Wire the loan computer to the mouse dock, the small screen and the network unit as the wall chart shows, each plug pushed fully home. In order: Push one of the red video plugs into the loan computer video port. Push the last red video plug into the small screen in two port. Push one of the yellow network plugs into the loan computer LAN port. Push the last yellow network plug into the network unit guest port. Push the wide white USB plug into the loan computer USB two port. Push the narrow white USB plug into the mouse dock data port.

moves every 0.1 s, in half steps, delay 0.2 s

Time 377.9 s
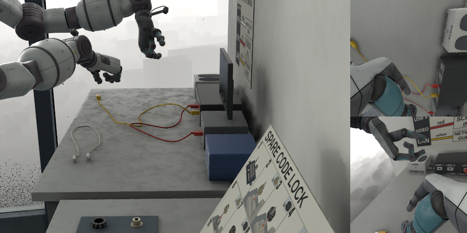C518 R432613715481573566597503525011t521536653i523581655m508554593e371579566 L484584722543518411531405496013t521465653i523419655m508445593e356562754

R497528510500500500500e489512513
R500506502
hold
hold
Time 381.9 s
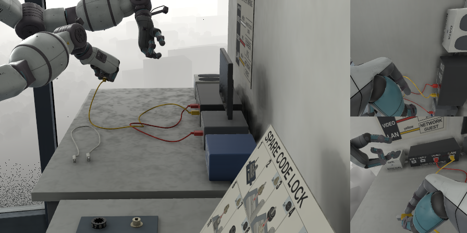C518 R435606698485570570596528492000t522544653i525571655m508554580e366584561 L483584722543518411531405496013t521465653i523419655m508445593e356562754

R534492413502530524500e493496464
R534496413502530524500e493496464
R532496411502528524500e491496463
R530496412504528522500e487496463
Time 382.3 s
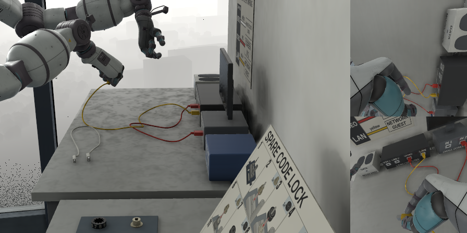C518 R441604682488568573587542475000t523544653i525571655m508556579e363583552 L484584722543518411531405496013t521465653i523419655m508445593e356562754

R527500408506530522500e485498461
R525500410508530522500e483498463
R527500410508528522500t503511496i501489496e483498465
R530500412509528519500t503513496i501487496e484496467
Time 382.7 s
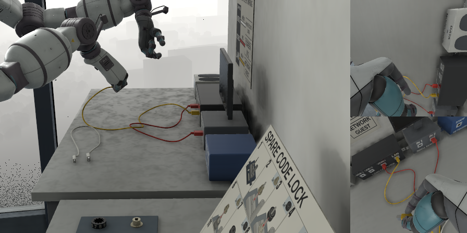C518 R448603660495563577569558457000t523544653i525571655m508556579e360583544 L484584722543518411531405496013t521465653i523419655m508445593e356562754

R528510412509528519500t502512496i501489496
R526512414511528519500t502514496i502487496
R530506414513528519500t501508498i501492498
R530504416513530519500
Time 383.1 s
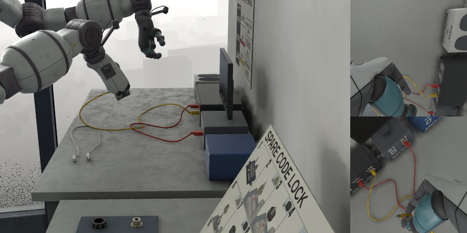C518 R455603641503557582549571449000t524543653i524571655m508556579e356583536 L484584722543518411531405496013t521465653i523419655m508445593e356562754

R528504412513530517500e482498469
R523506410515528515500t502510497i502490496e475498466
R523506408515528515500t501508498i501491497e474500470
R526502412517530513500i501492497e478500476
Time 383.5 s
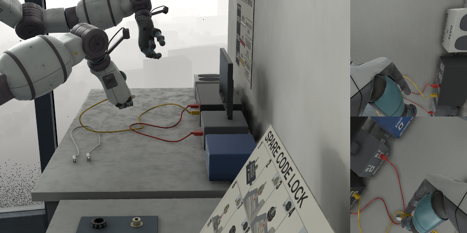C518 R462604622515549586527582449000t524543653i524572655m508556579e352583530 L484584722543518412531405496013t521465653i523419655m508445593e356562754

R526508412517530513500
R525512410519528513500t501510497i501490497
R526510412519528511500t501512496i502488496
R522516414519530509500t501514496i502487496
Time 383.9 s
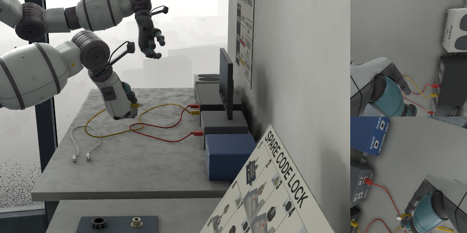C518 R467605605527541587509589455001t524543653i524571655m508556579e346583524 L484584722543518412531405496013t521465653i523419655m508445593e356562754

R522520416521530509500t502515495i503485494
R522524416521530507500t502517495i503483494
R524524416521530507500
R524526414520530505500
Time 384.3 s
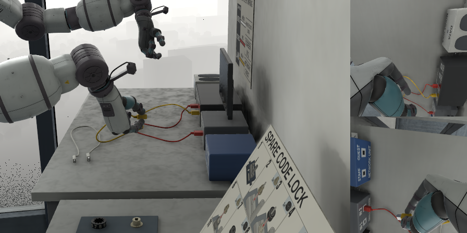C518 R473608583545530584491595471000t524543653i524571655m508556579e341585521 L484584722543518411531405496013t521465653i523419655m508445593e356562754

R532530413520528503500
R542536415516524503500e508498501
R555544430512518501500e531490510
R564550449508514501500
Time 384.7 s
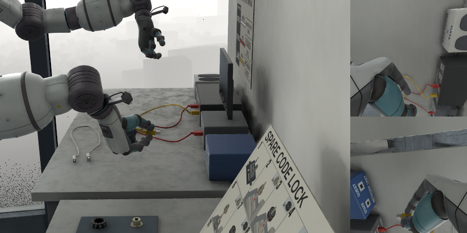C518 R480613564561519577483598489000t524544653i524571655m508556579e337587521 L483584722543518412531405496013t521465653i523419655m508445593e356562754

R570546475504508502500
R570538493500504500500
R564522503
R552510502
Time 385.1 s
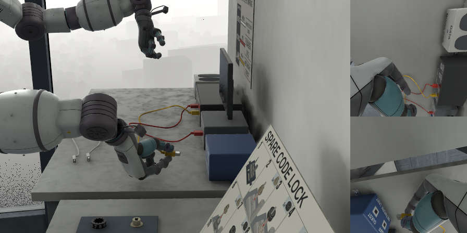C518 R494623552568514572482598499000t524544653i524571655m508556579e347584526 L484584722543518412531405496013t521465653i523419655m508445593e356562754

R530502502
hold
Rt501513496i502485495
R500498500t501508498i501491497
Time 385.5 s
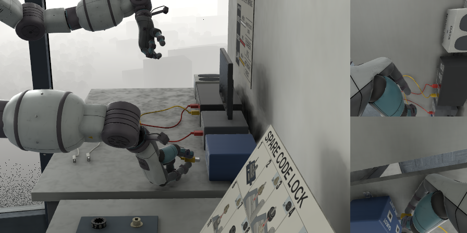C518 R504626552569513572482598499000t524544653i524571655m508556579e359578532 L484584722543518412531405496013t521465653i523419655m508445593e356562754

Rt501506498i501492497
hold
Rt500508497i501491497
R508502501t501512496i502489496
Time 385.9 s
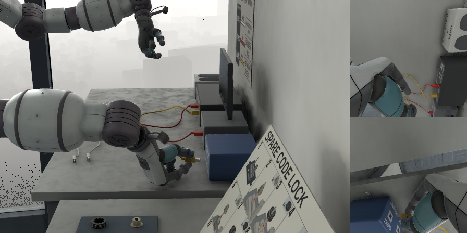C518 R505626552569514571482598498000t524543654i524571655m508556579e359578531 L483584722543518411531405496013t521465653i523419655m508445593e356562754

R514502503498498498500t501513496i502488496
R518504505496498496500
R518506503494498496500
R514504501
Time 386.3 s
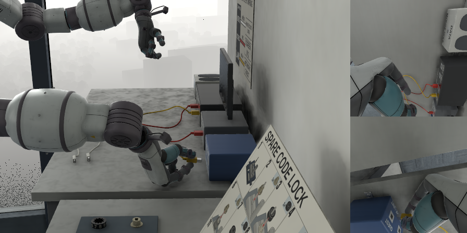C518 R506626552568514572483598497000t524543653i524571654m508556579e361577532 L483584722543518411531405496013t521465653i523419655m508445593e356562754

R510502499
R506500500
hold
hold
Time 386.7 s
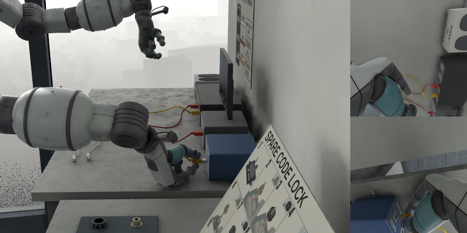C518 R509627553568515572484599495000t524543653i524571654m508556579e364576534 L484584722543518411531405496013t521465653i523419655m508445593e356562754

hold
R500500498
R502498496
R504498498
R506500500
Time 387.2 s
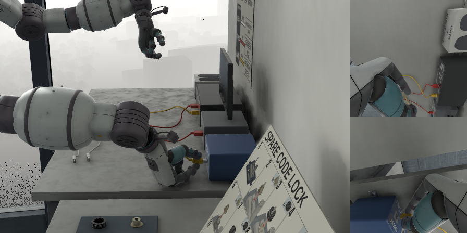C518 R510627553568515572484599494000t524543653i524571654m508556579e364575534 L484584722543518411531405496013t521465653i523419655m508445593e356562754

R508502501
R508500501
Rt502513496i502487495
Rt503516495i503484494
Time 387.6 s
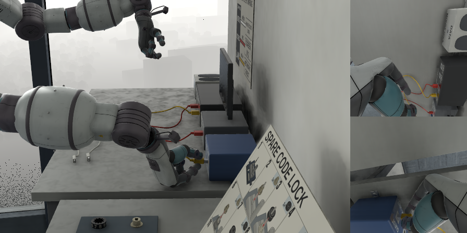C518 R511627552568515572484599494000t524543653i524571654m508556579e366574535 L484584722543518411531405496013t521465653i523419655m508445593e356562754

Rt503519494i503481493
Rt503521493i504479492
Rt504525491i505475490
R506498502504500502500t504526490i505473488
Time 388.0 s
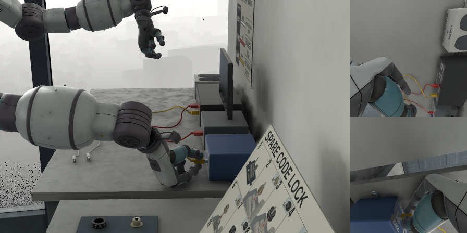C518 R511627552568515572484599494000t523544653i524571654m508556579e366574535 L483584722543518411531405496013t521465653i523419655m508445593e356562754

R506496504506500506500
R508496503506500506500
R512498503
R516498505
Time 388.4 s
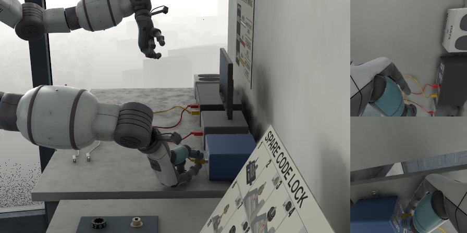C518 R511627552568514572483598496000t523544653i524571655m508556579e367573535 L483584722543518411531405496013t521465653i523419655m508445593e356562754

R518496505
R518496505
R521494507
R521494507
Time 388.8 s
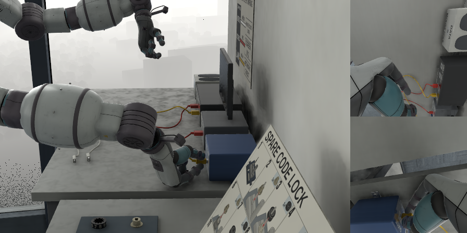C518 R512627552567514572481598498000t523545652i525572655m508556579e370571536 L483584722543518411531405496013t521465653i523419655m508445593e356562754

hold
R514494505t503525490
hold
hold
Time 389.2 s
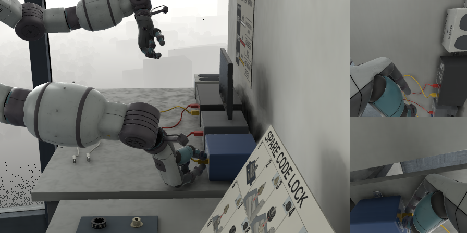C518 R514627552567515572481598498000t522546652i525572655m508556579e372569537 L483584722543518411531405496013t521465653i523419655m508445593e356562754

hold
R508498505t503518494i503479492
R506498504t501506498i501492498
R506498504t500499500i500501500
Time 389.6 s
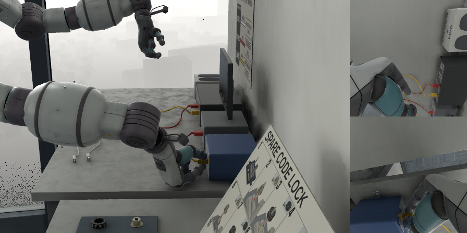C518 R514627552567515572480598498000t521546652i525573655m508556579e372569537 L483584722543518411531405496013t521465653i523419655m508445593e356562754

R504498504
R502498504
R498496504t501499500i500500499
Rt501497500i500502500
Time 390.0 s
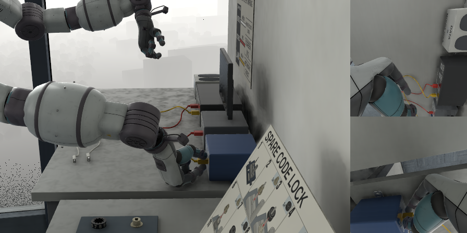C518 R514627552568514572481598498000t520545652i524575655m508556579e372569537 L484584722543518412531405496013t521465653i523419655m508445593e356562754

Rt500492500i499506499m500499503
Rt501492501i499506500m500500505
Rm500499510
R496500496t501495502i498504500m500500506 L498502496t500498500i500501500
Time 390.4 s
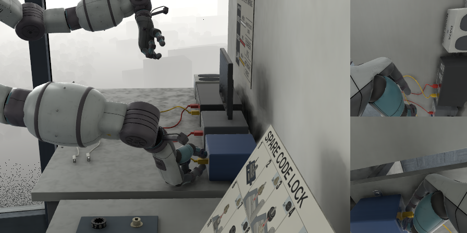C518 R514627553568514572481598498003t521543652i524577655m508556579e371570537 L484585722543518411531405496013t521465653i523419655m508445593e356562754

R482496475t502495502 L488508471502502500500t500497500i500502500
R464484452t501496501m500500503 L478512443506506498500t501489497i502510497m500501497
R446462448t501500500m500500503 L466514422514512493500t500499500i500502500m500501500
R435438457t500501499i500499500 L462510413521516488500t501494499i501505499m500500499
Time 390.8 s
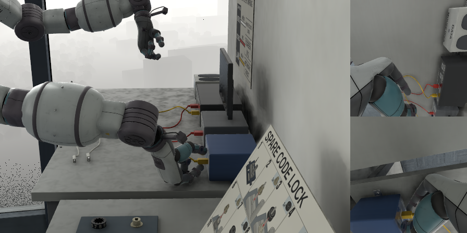C518 R512626551568515572481598498013t521535654i523582655m509555587e369571535 L482585720542518411531405495011t522464653i523420655m508445593e354564754

R426432471502496500500i500498500m500500503e421524436 L466510418523520486500t499504501i499495501m500500502
R419436484504494500500e421520440 L473510430523522486500t500499500i500501500m500500501
R415448494506494500500 L477514435525522484500t499504501i499497501
R412456502506492498500i500499500m500500501 L477512433525522482500
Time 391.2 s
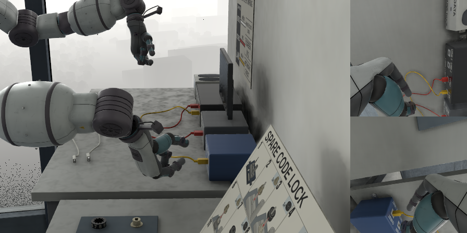C518 R499615542568515572481598498013t522535653i523582655m509555590e354577523 L475589702534528410522405479003t522458652i524425654m508446592e350569753

R404460507 L473514434523522482500
R400460507506494500500 L471510436523522482500t500501500
R398460509506492500500 L473508436523522480500e498500500
R398464509504492500500 L475512436521522480500
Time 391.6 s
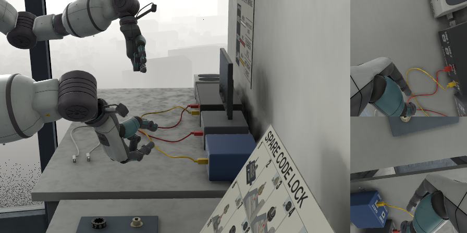C518 R479605542566513574481598499013t522535653i523581655m509555592e335582513 L469592688524541412505409459007t521462653i523422655m508446593e349571752

R398462509504492500500 L473512438520522478500
R398458509506492500500 L469512438520522478500
R398460507506492500500 L469510436518522477500
R400466507 L471510434518522477500
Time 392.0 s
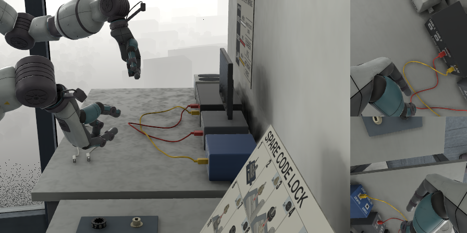C518 R457596544563512577481598501012t522535653i523581655m509555592e315584505 L463595674516553417484418445008t521462653i523422655m508446593e348572752

R410470507504494500500 L473512434518522477500
R424468506 L473512434516522477500
R438472503 L471514434514522475500e493512492
R452478502 L469514434514520473500e492512495
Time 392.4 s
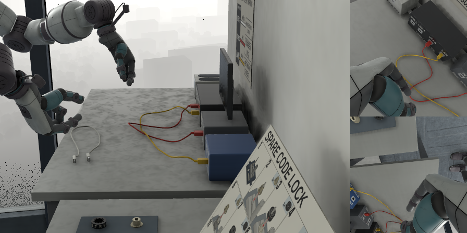C518 R435588545560510579481598502012t522535653i523581655m509555592e297583500 L456598660513562423460432439008t521462653i523422655m508446593e347574750

R474488502 L469514436512520473500
R492496501 L469516436512522473500
L471520436512522473500
L471518434510522473500
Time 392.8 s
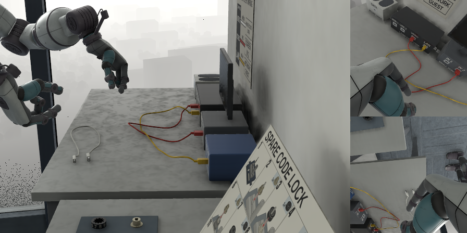C518 R425583546560509580481598503012t522535653i523581655m509555592e288582498 L450601646514568428438449440008t521462653i523422655m508446593e345577748

L471516434508522471500e489518485
L469516434508520471500e487518485
L469520436508520471500e483520485
L469520436506522471500
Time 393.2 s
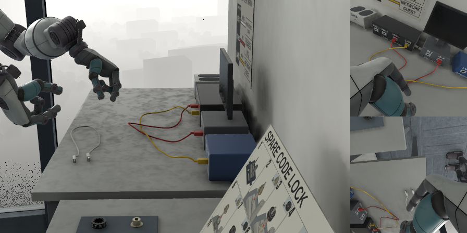C518 R425583546559509580481598503012t522535653i523581655m509555592e288582498 L444605632516571432420469449008t521462653i523422655m508446593e343581744

L465528430504522472500
L462534425502520474500
L467542428501514480500e477534464
L476548440499508486500e481530461
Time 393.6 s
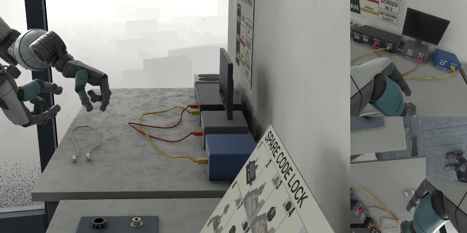C518 R425583546559509580481598503012t522535653i523581655m509555592e288582498 L437610617520571433408490462008t521462653i523422655m508446593e339586740

L491552457e485526465
L500548474
L503530488500500500500
hold
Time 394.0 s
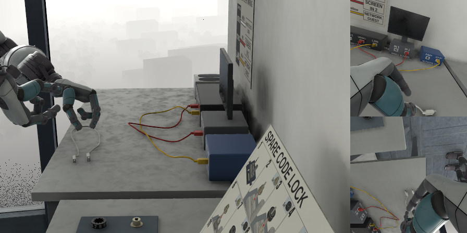C518 R425583546559509580481598503012t522535653i523581655m509555592e288582498 L432620604523569432405500469008t521462653i523422655m508446593e335592732

hold
hold
L503506482
L505514462
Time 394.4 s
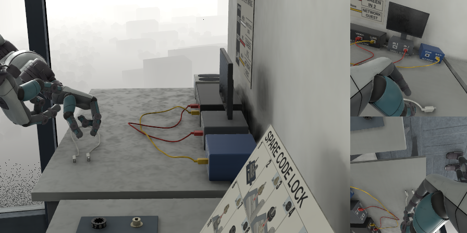C518 R425583546559509580481598503012t522535653i523581655m509555592e288582498 L432623602523569432405500469008t521462653i523422655m508446593e335594730

L508520447502498502500e514512449
L510522445e518510447
L511524455
L506532469
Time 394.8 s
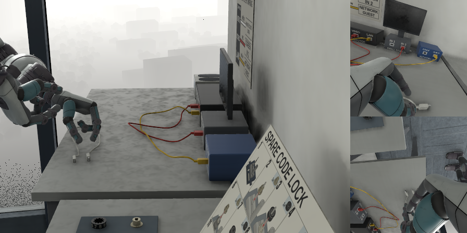C518 R425583546559509580481598503012t522535653i523581655m509555592e288582498 L433626597522570432405500469008t521462653i523422655m508446593e336596723

L505526480
L503520486
L501512492
hold
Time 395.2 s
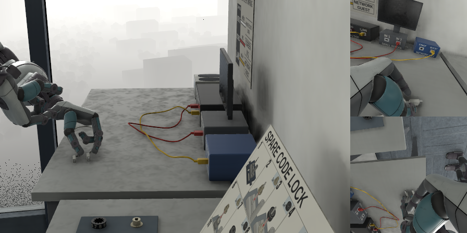C518 R425583546559509580481598503012t522535653i523581655m509555592e288582498 L435632588522570433405500468008t521462653i523422655m508446593e337598714

hold
Lt499499500i500501500
Lt499495500i500504500
L500502498
Lt499495500i501505500
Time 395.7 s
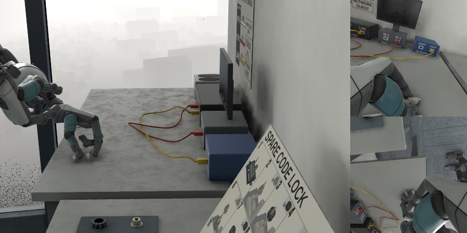C518 R425583546559509580481598503012t522535653i523581655m509555592e288582498 L435633587523570432405500468007t522462653i523422655m508446593e337598713

Lt499495500i501505500
Lt499495500
Lt498495500i500505500
Lt499498499i500501500
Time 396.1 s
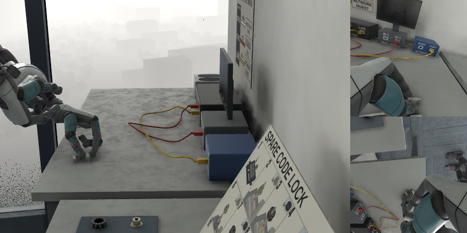C518 R425583546559509580481598503012t522535653i523581655m509555592e288582498 L435633586522570432405499468000t523457654i524427655m508446593e337598713

Lt499493497i501507497m500500498
Lt500486495i502513495m501501496
Lt500482494i503517494
Lm500500496
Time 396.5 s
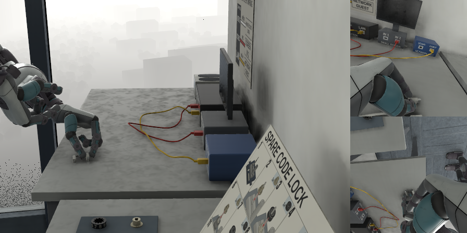C518 R425583546559509580481598503012t522535653i523581655m509555592e288582498 L435633586523570432405500468000t523455653i524430655m508446592e337598713

Lm500500496
Lt500483494m500500496
L500496500m500500496
L500470502
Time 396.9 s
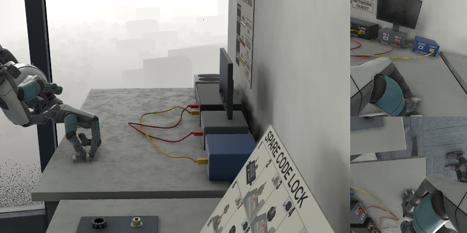C518 R425583546559509580481598503012t522535653i523581655m509555592e288582498 L435633586523570432405500468000t523454653i525431655m509446587e337599713

L500440506500500502500t500488496i501511496m500500496e519486515
L506420524500494506500t501490497i501509497m500500496e528478524
L511416543499488512500t501492498i501507498e526478526
L520426555495484520500t501490497i501509497m500499498e522480522
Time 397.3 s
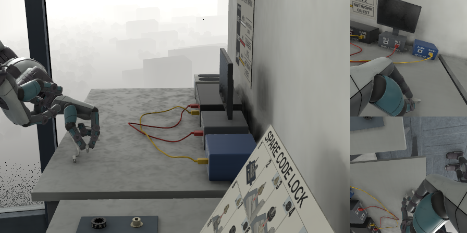C518 R425583546559509580481598503012t522535653i523581655m509555592e288582498 L435625588523570433406499467000t522454653i524430655m509446582e339597714

L528438560494480525500t501488496i502511496m500498498e521482516
L531456564492476527500t501486496i502513495e519486513
L531470564492476527500t502485495i503515494e513490511
L531476566492476525500t502483494i503516494e511490509
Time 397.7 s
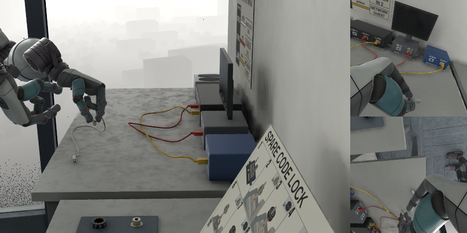C518 R425583546559509580481598503012t522535653i523581655m509555592e288582498 L439611598522571433411486457000t522454653i524430655m509445579e343593719

L533478568490474525500e509490511
L533486572488474525500e507492512
L535488574488476525500e505492514
L533490572488476523500e503492514
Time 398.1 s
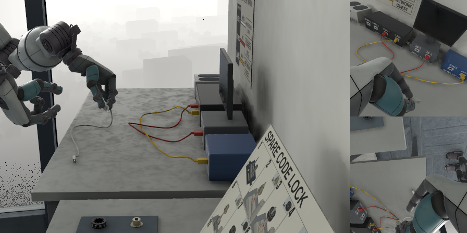C518 R425583546559509580481598503012t522535653i523581655m509555592e288582498 L446605612521570431425467443000t522454653i525430655m509444579e345591722

L529494570486476523500e499494512
L527500572484476523500t503486495i502515494e495498514
L528500576484476521500t503487496i502513495e493498517
L529500572483476519500t503486495i502514494e495498512
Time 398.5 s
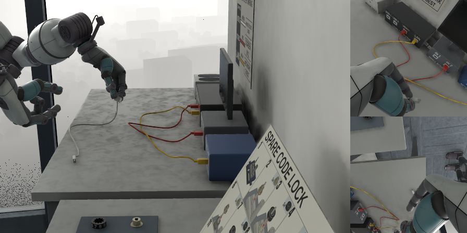C518 R425583546559509580481598503012t522535653i523581655m509555592e288582498 L453603630522565427447445435000t522453653i525430655m509444579e345590725

L531502568483476517500t502487496i502513496e497498508
L531504568481476517500t502485495i502514495e497500508
L529506572481474517500t503484494i503516494e493500509
L525506572479474516500e491502509
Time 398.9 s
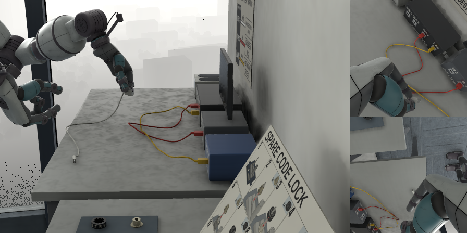C518 R425583546559509580481598503012t522535653i523581655m509555592e288582498 L460603645527558423467430436000t522454653i524430655m509444579e344589727

L523506572479476516500e489502509
L521510571479476516500e489504509
L527502570477476512500e492502507
L527510570477476512500e490502505
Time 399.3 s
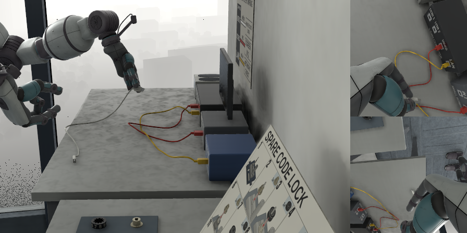C518 R425583546559509580481598503012t522535653i523581655m509555592e288582498 L465604659534550420486419443000t523454653i525430655m509444579e342590729

L527516570477474512500e490504503
L527518570477474510500
L525522570475474508500
L529522570474476506500
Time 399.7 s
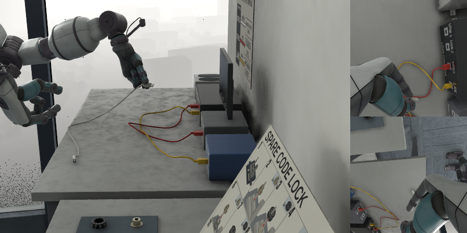C518 R425583546559509580481598503012t522535653i523581655m509555592e288582498 L472606676546538420505408460000t523454653i525431654m509444579e340590730

L533528566474476506500
L535534564474474506500
L539538561476474504500
L554548548480478501500
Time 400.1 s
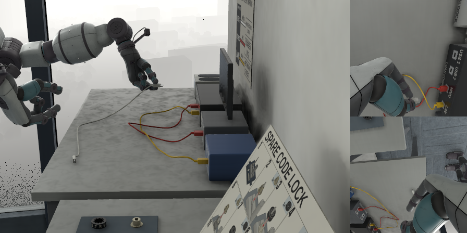C518 R425583546559509580481598503012t522535653i523581655m509555592e288582498 L480611692559525423516403481000t523454653i525431654m509444579e339592729

L569558533484484501500
L573558517490490501500
L569546505498494500500
L560528500
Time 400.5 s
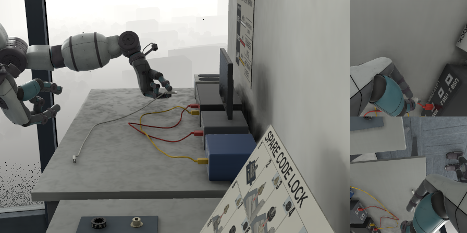C518 R425583546559509580481598503012t522535653i523581655m509555592e288582498 L490620701568515428519402497000t523454653i525431654m509444579e345590725

L550512498
L530504500
hold
L500500500t503486496i501513495
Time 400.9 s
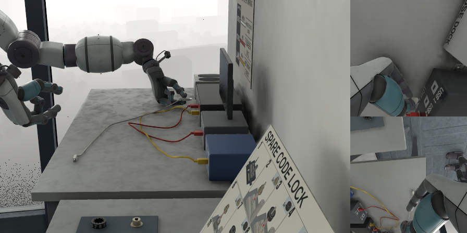C518 R425583546559509580481598503012t522535653i523581655m509555592e288582498 L505627702570513429519402499000t523454653i525431654m509444579e358583720

Lt503492498i500508497
Lt503493498i500506498
hold
hold
